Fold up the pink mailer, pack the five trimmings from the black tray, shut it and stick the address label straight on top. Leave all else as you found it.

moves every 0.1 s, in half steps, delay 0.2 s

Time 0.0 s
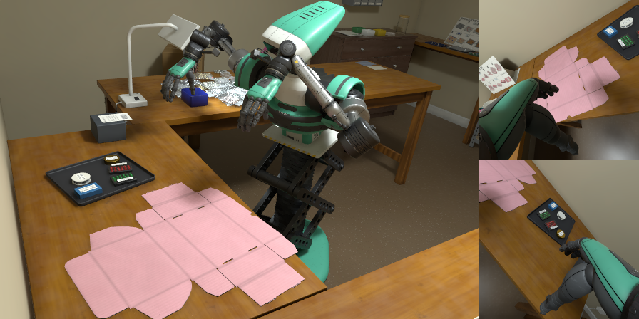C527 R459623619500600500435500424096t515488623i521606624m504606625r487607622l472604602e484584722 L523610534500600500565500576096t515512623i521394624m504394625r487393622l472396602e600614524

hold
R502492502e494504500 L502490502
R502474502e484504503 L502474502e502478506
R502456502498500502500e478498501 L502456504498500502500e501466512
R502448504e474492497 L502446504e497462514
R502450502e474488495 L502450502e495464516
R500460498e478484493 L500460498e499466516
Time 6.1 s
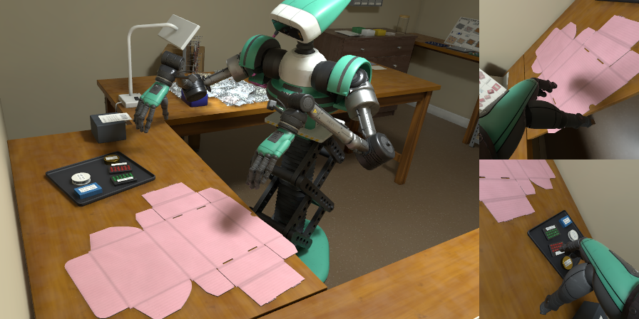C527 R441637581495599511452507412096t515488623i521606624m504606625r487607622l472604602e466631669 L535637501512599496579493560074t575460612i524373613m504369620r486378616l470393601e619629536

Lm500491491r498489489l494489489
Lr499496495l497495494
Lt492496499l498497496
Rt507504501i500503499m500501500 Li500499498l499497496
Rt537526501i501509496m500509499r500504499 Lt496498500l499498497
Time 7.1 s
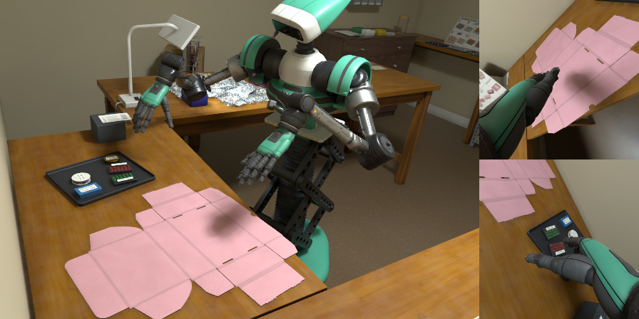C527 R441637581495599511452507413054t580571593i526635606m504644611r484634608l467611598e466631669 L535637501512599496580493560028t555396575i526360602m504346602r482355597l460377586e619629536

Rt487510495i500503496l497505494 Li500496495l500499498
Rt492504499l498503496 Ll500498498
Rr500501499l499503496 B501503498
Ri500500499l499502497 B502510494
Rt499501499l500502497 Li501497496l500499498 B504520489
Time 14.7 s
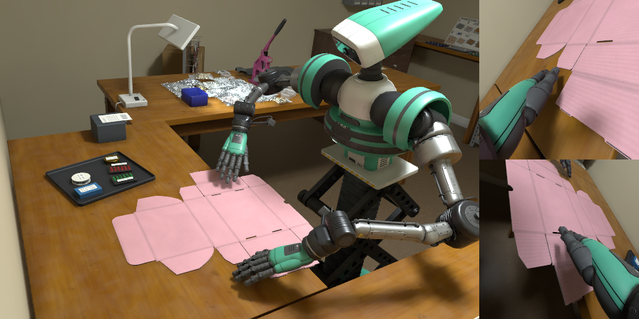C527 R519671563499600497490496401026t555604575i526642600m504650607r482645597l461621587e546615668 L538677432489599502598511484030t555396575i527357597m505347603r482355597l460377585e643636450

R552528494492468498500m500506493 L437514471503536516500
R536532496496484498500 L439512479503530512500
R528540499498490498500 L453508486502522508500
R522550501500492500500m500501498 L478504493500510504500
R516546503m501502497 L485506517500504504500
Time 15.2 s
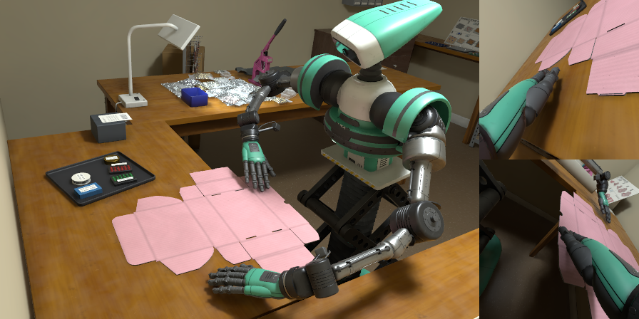C527 R534678561502599489524489404027t555604575i527641600m504651605r482645597l461622587e549621667 L520681424477596514584527454030t555396575i527357597m504346602r482355597l460377585e614634454

R508522502 L466508552502502508500
L447512578506504510500
R500500502m500503495 L444512587507504512500
R498486500m500504495 L444508587507504514500
R496460494500504500500m500504494 L444508585509504512500
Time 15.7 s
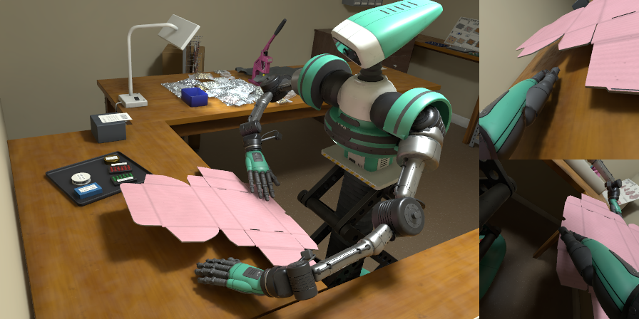C527 R536685561502599489527489404027t555604575i527641600m504651605r482645597l461622587e550624667 L511683436471594519580534450030t555396575i527357597m504346602r482355597l460377585e610638459

R493446482500508500500m500504494 L457506566506504510500
R488452466498512500500 L479504533
R484468445496518500500m500502497
R480484421494526498500
R478494403492532498500
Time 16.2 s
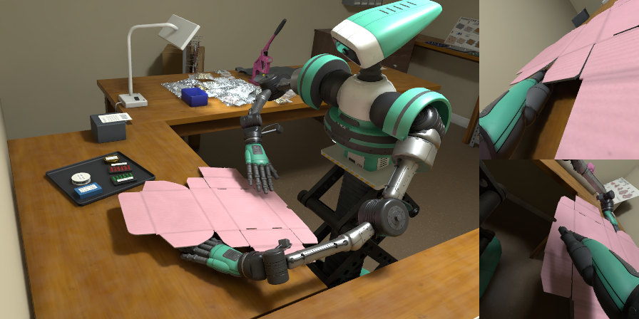C527 R534675556502599488520488403028t555604575i527641600m505653603r482645597l461622587e548628663 L500685452465591523576542450030t555396575i527357597m504346602r482355597l460377585e606642464

R477496395490534500500m500503496l499502497
R477496395488534503500 Li500500499
R479500397488534503500 L500498500
R482512411490532502500
R485532435494524502500l500502498 Li500500501
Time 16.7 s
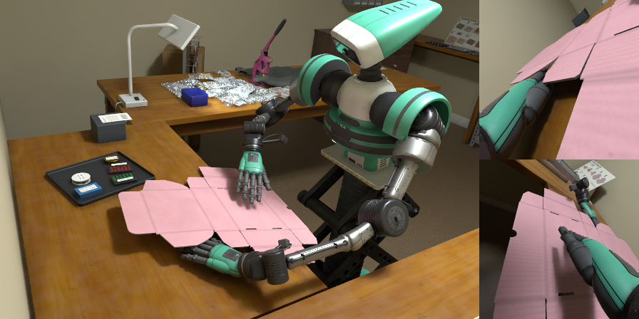C527 R528674529498598481491481402027t555604575i527641600m505652605r482645597l460622587e547651640 L500685451465591523576542450030t555396575i527357597m504346602r482355597l460377585e606642464

R488552458494516502500 Li500501501
R493566478494514502500l500502497 Li500500501
R500560492m499500499 Lt499499499i500499499
R502540500504504500500m498496504 Li500498498
R500530502508502498500m498495505 Li501500500
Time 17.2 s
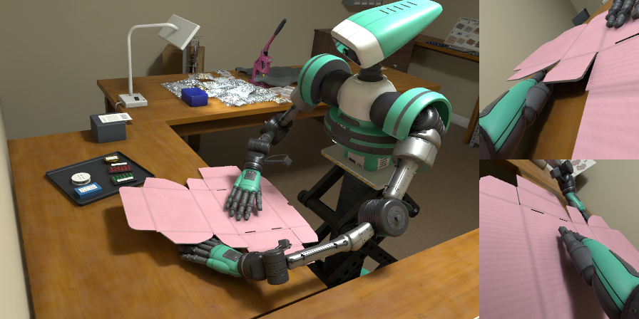C527 R524683515493596474474473407031t555604575i527644597m506655600r482646596l460623586e554659631 L500685451465591523576542450030t555396575i526357598m504346602r482355597l460377585e606642464

Ri500496504m498495505r501498503l499502498 Li501500499
Ri500498501m498495505r501497503 Lt501500500
Ri500496503m498494505r501498503l499502497 L490496510500504502500i502498498
Ri500498500r501497503 L475490531502514502500t502500500i502497496
Ri500497502m498495503l500500499 L470482539504522506500t502500499
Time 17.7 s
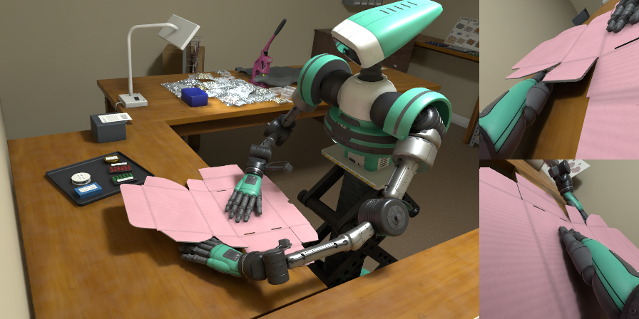C527 R525685515491595470474469409031t555604575i526645596m505656599r482646596l460623585e555659632 L500685452465591523576542450029t555396574i526359599m504346602r482355597l460377585e606642465

Ri501498501m498497502r501497503l500499501 L473476533509522512500t500499499i501499497
Ri501497502m498496504r501495506 L487466523513520515500t498498499
Ri501496503m498495506r501495506 L499454516515518517500t500499499
Ri501496505m498494507 L512444509511516512500
Ri501496506m498493508r501494507 L524436505502518502500t501499497i500498498e519492479
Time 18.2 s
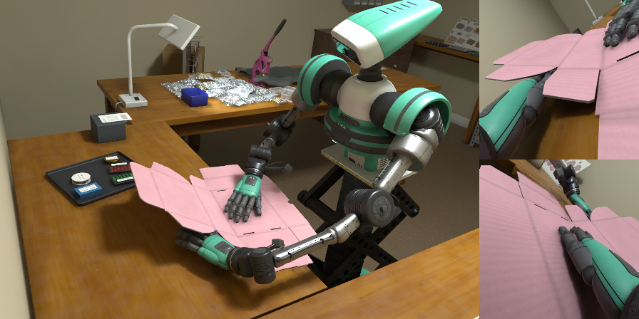C527 R524685515491595471473470408032t555604575i526646591m504657595r482648593l460623585e555659632 L495679459462585537561553442029t553396576i527357598m504346602r482355597l460377585e595635467

Ri501495507r501493508 L538432502492520492500t504500497e531492471
Rm498493509r501493508l501500500 L550430504485520485500t506501497i499498498
Ri501495507m498493509r501493508 L560436507481518483500t507502498i500499498
Ri501495507m499492510r501493508 L570444509479516485500i500499499
Rr501492509 L579458513483514487500t503501499
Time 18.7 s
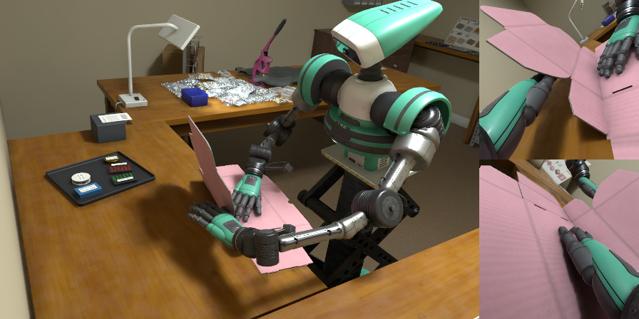C527 R524685515490595471473470408032t555604575i527645593m504656597r482647595l460623585e555659631 L505661461471588538553547430029t553395574i527355596m504346602r482355597l460377585e604634460

Ri501495507m499492510l499500500 L583470516487512489500t504501500
Ri501494507r501492509l499500500 L585488522490512492500t504501500
R500522506i501493508m499492510r502491509 L589504526492512494500t505502501
Ri502494506m499491511r502491509 L571510523496510496500e565508487
Ri502493507m500489512l497502497 L535506512
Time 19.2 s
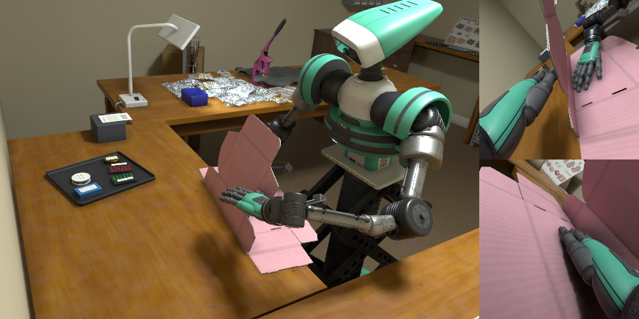C527 R525685515490595471473469409031t555604575i526645595m504656599r482646596l462622587e555659632 L527654465484595526548531418030t555395573i527355595m504346602r482355597l460377585e622638454

Ri502493508m500490511l496503496 L492504492502500498500
Ri502493508m500491510r501492509l495503496 L457504468502494500500t504502501
Rm500490510 L440512451502488502500
Ri503493507l495504495 L440522447502486502500
Rm501490511l495504495 L444534448502484502500
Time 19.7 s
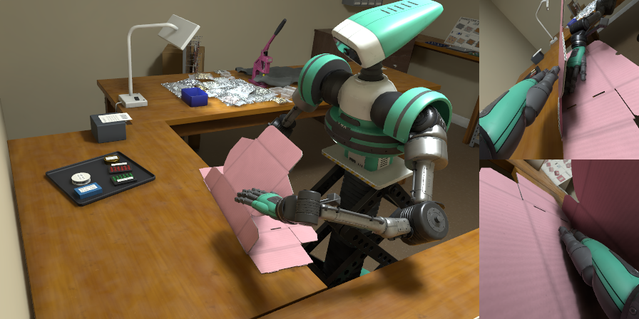C527 R525684515490595470473469409031t555604575i526644596m503655600r482645597l462621588e555659632 L529655464485595526549530418031t558396574i527355595m504346602r482355597l460377585e620636453

Rm501488512r502493507l495504494 L446544450502482504500
Ri502493507l495504494 L458540464500486504500t501501501
Ri502493507 L479522481t501501501
Ri502493507m500488512r501493507 Lt500501501
Rl501500501 Lt498499500
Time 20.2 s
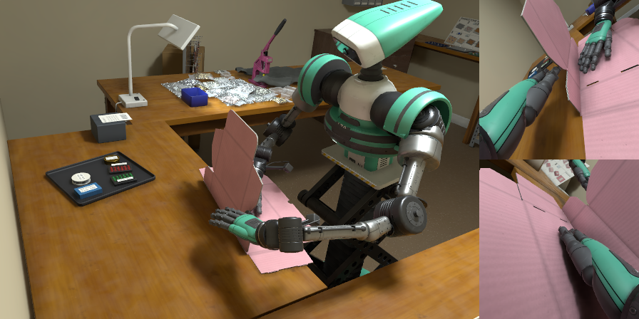C527 R524684515490595470473469409029t555604575i527643597m504654601r483644598l459624584e555659632 L516664452480594527559533426032t558397575i527355595m504346602r482355597l460377585e611635456

Rl503498503 Li500501501
Ri501494506l503497504 Lt498499499
Rr500494506 Li500501501
Ri501495506 L496498498i500500499
Rr500495505l501500500
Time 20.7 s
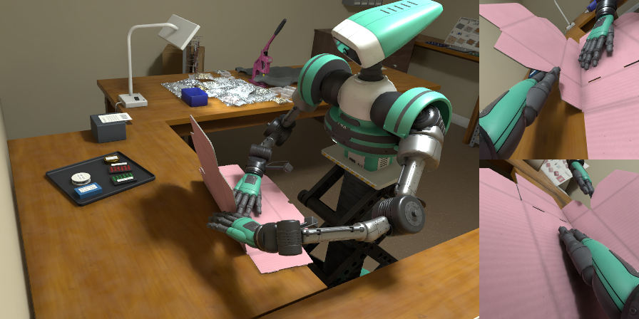C527 R524684514490595470473469409029t555604575i527643597m505654602r483644599l459623585e555659632 L516664452480594526559533426030t556396575i526357597m504346602r482355597l460377585e611635456

Li501500499
Ri501495505m499488512
Ri500494506 Li501501500
Rr499495505 L498506496500498498500i500501501
Ri501495505 L495536472496490496500
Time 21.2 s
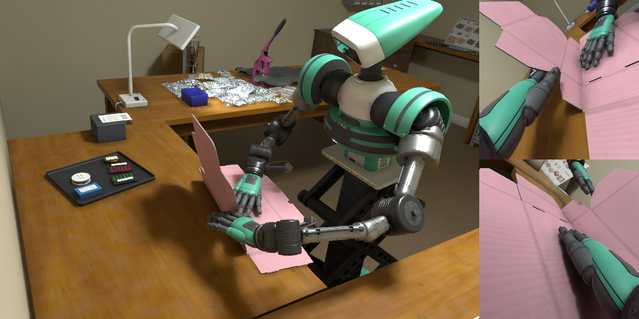C527 R524684515490595470473469409029t555604575i527643597m505654601r483644598l460623585e555659632 L516664452480594526559533426030t555396574i527358597m504346602r482355597l460377585e611634456

Ri501495505r500496505 L496564450494482494500
L518566461494484494500i500499499
Rm499487512r500496505 L545550486496490496500
Rr500495505 L566520507i500498499
Rr500494506 L573498523i502499500
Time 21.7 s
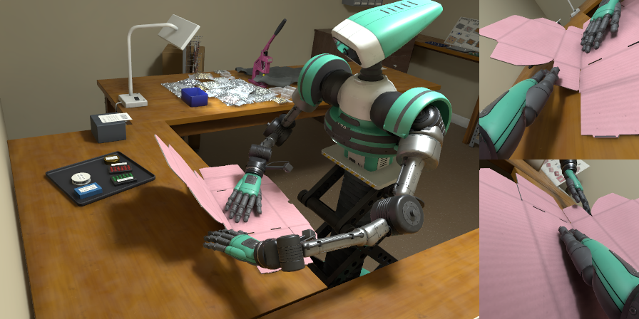C527 R524684515490595470474469409029t555604575i527643597m504654601r483645598l460623585e555659632 L518675445481596520567528432030t555396574i525357596m504346602r482355597l460377585e615637456

Rm499487513r500494505 L564482537i502501501e588510488
Rr500496503 L548476550i502500500
L535480559i502500500
Ri500496505m500487513r500496504 L523488565
Rr500497504 L511496566
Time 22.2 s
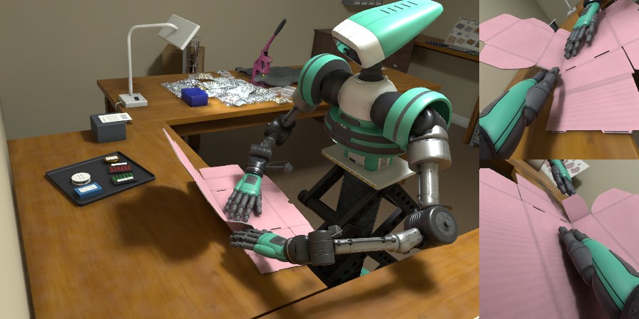C527 R524684514490595470474469409029t555604575i527643597m504654601r482644598l460623585e555659632 L534673453481596519569527432030t555396574i525357597m504346602r482355597l460377585e636641454

Rm500486513 L499502562m501499499
Ri501495505 L487510557
Ri501494505 L478516553i499500500
Ri501495505 L474522549m501500499
Ri501496504 L476522541
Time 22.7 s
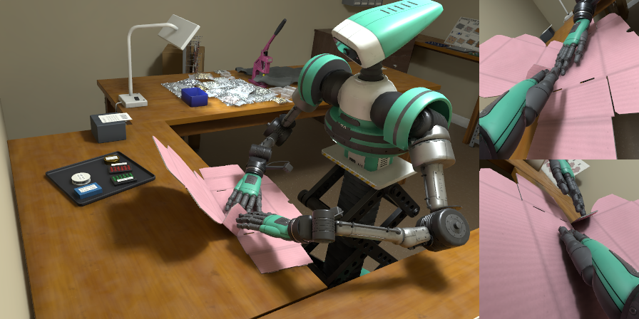C527 R524684515490595470474469409030t555604575i527643597m504654601r482645598l460623585e555659632 L535673470481596520568527432031t555396574i528356597m504346601r482355597l460377585e639644456

Ri501496505 L485514525m501500500
Ri501496504m500485514 L496504502m500498498
L513488471
L525476441m499498497
L527476423m499500499
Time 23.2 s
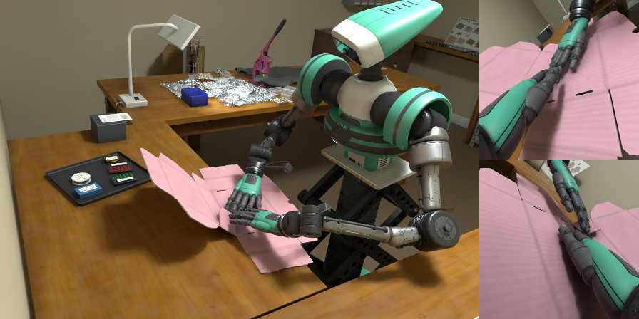C527 R524684515490595470474469409030t555604575i527643597m504654601r482645598l460623585e555659632 L532676476481596520568528432030t555396574i527356597m505346602r483355597l460377585e638645457

Ri500495505 L520484417
L512490413m500501501
Ri500495506 L506492416498498498500
Ri500496505m500485515 L503496440492484492500
Ri500495506m500484515 L505498468483470487500
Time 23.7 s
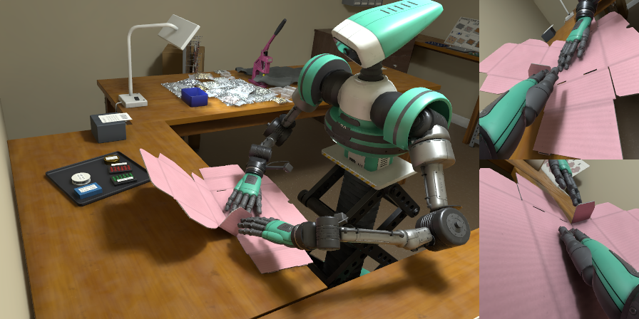C527 R524684515490595470473469409029t555604575i527643597m504654601r482645598l460623585e555659632 L538671455481596520568528432030t555396574i527356597m504346601r482355597l460377585e638640453

Ri500495505 L505498484479462485500
Rr500497503 L505498486479460487500
L503498486479462487500
L503500486479462485500
L503498484479462485500
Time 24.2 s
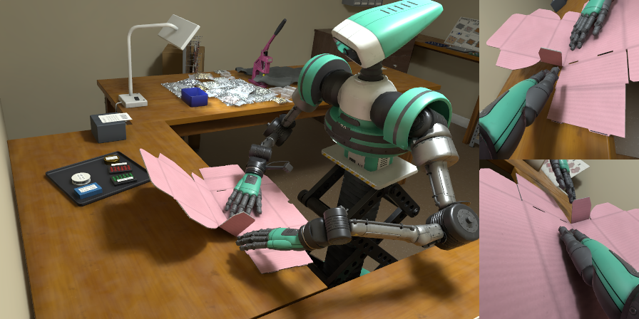C527 R524684514490595470474469409029t555604575i527643597m504654602r482644598l460623585e555659632 L540670447489599500588510453030t555396574i527356597m504347602r482355597l460377585e645635450

Ri501496504r500498503 L503498484481466487500
L501498488488478493500
L500500496
Ri500496505
Rr500497503
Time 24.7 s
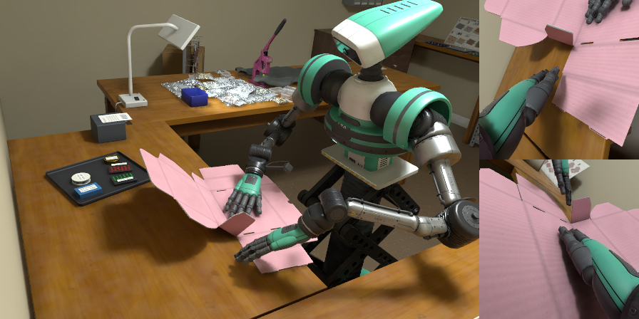C527 R524684515490595470474469409029t555604575i527643597m504654602r482645598l460623585e555659632 L541669443501599484597495478030t555396574i527356597m504347602r482355597l460377585e646633449

Rm501484515
hold
Rr500498502
Ri500496504 L500504500500500498500
hold
Rm500483515r500498502
hold
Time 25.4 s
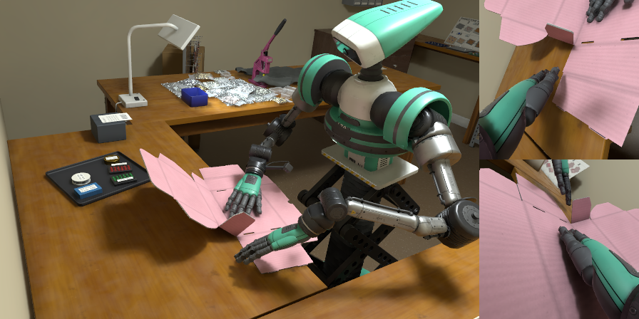C527 R524684515490595470473469409029t555604575i527643597m504654601r482645598l460623585e555659632 L542670443502599484597494478030t555396574i527356597m504347602r482355597l460377585e646633449

hold
L498520500
Rm501483515 L498536500
L502534502
L506522506
L508512510
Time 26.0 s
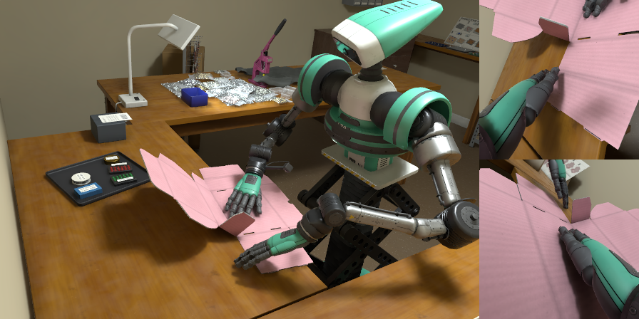C527 R524684514490595470474469409029t555604575i527643597m504654601r482645598l460623585e555659632 L542675443502599484597494478030t555396574i527356597m504347602r482355597l460377585e646635450

L513508513
Rm501483516r500499502 L519506513500498498500i501500500
Ri500497504 L523506513500494498500m502503503
L525506513500492498500m502503504
Rr500496504 L525506513500492498500
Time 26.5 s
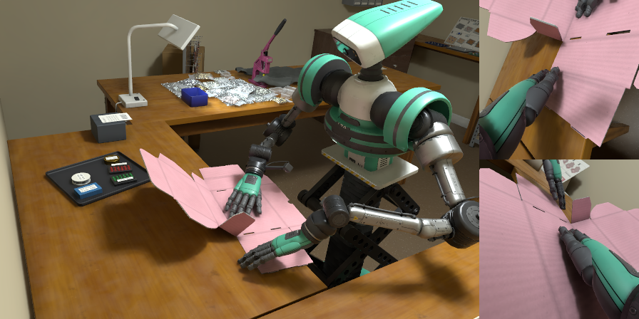C527 R524684515490595470473469409030t555604575i527644597m504654601r482645597l460623585e555659632 L546676446501599484598496480032t555396574i527355595m503345599r482355597l460377585e652633450

Ri501498503r500495505 L525506513502492496500i501503503m502504504e524482497
Rm500482516r500496503 L525506513502492496500m502504504
Ri500496504m500482516r500499500 L525506513500492496500i502503503m501504505
L523504511502496498500i502503504
Ri500497503r500498502 L510492498508512504500m502505506
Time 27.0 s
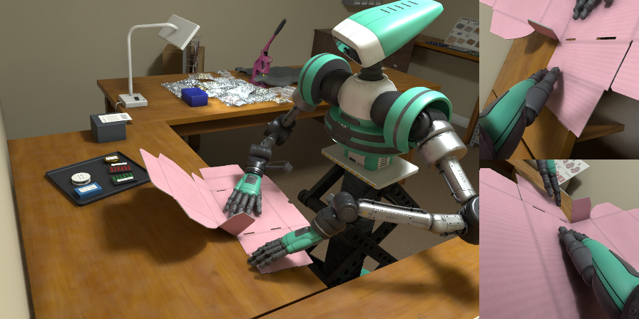C527 R524684515490595470474469409029t555604575i527643597m504654602r482644598l460623585e555659632 L552676450502599484599496488032t555396574i526355594m504345599r482355597l460377585e659629450

R500524510516498493500i500498502 L501480488515530511500i501504504m503506507
R497496524520492493500r500498503 L510484504521538519500i500501501
R492464538524482495500i500498501r500498503 L525498529523540521500i499499499m499499498
R484448537524472497500i500499500r500501499 L534506547523538521500i499498498m499497497
R473446525524464497500i500503496m500486511e429462481 L536506552523536519500m499497497
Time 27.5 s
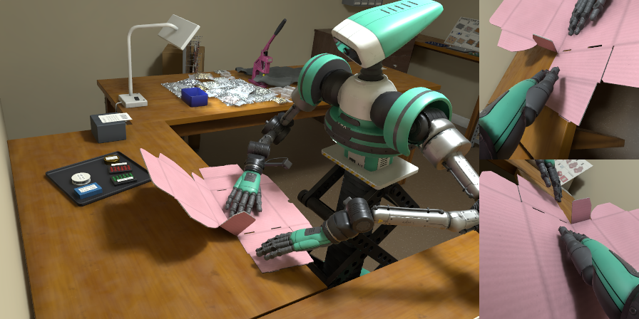C527 R524680518493597476479475406023t555604575i527639602m504646609r482643600l460623585e550656633 L555674453487599499593512465028t555396574i528358598m506350605r482355597l460377585e666621449

R464448506524458497500m500496503 L538506554517524515500
R458450490522454499500i500504495m500510492r500501499 L541508558511510512500e543498524
R455450486522454499500m500515488 L543506564506504508500e545504532
R459458488520456499500m500513489 L543504566506504506500
R474472493512472499500i501504496m500509491 L543502566504504506500
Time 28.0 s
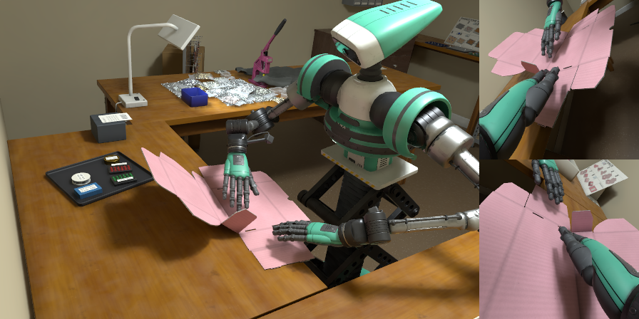C527 R515667520500600494516495401023t555604575i526640602m504644611r482645597l460623585e532645622 L565675469475596515582529451030t555396574i527357597m505347602r482355597l460377585e677620454

L539502560504502508500
L524500537
Ri500503496 L509500514
Ri500502497
hold
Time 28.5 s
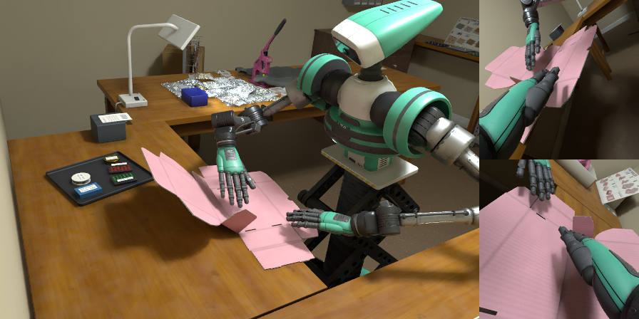C527 R511663519500600500528500404029t555604575i527642599m504653602r482645597l460623585e528642616 L573675480471594517580534451030t555396574i527357597m505347602r482355597l460377585e687624464

B499500500
B491497498
B477493495
B465489494
R508494510498500502500 B463489494
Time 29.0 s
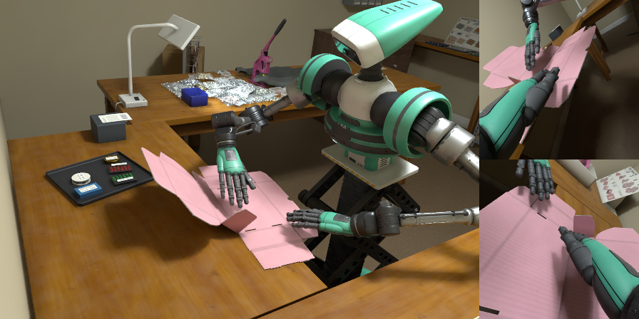C527 R513664522501600500527500404028t555604575i527641600m504653602r482645597l460623585e531642620 L574676483472594519580534451030t555396574i527357597m505347602r482355597l460377585e689624467

B470491495
B485495497
hold
hold
hold
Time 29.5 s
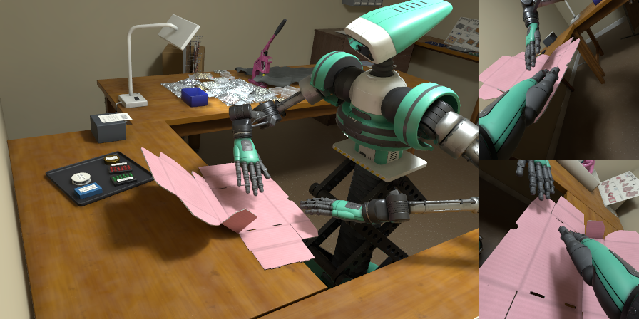C527 R523663534500600499526499403028t555604575i527641600m504653602r482645597l460623585e541642631 L583675494471594518579534449030t555396574i527357597m505347602r482355597l460377585e696624475

R506494504
hold
hold
hold
hold
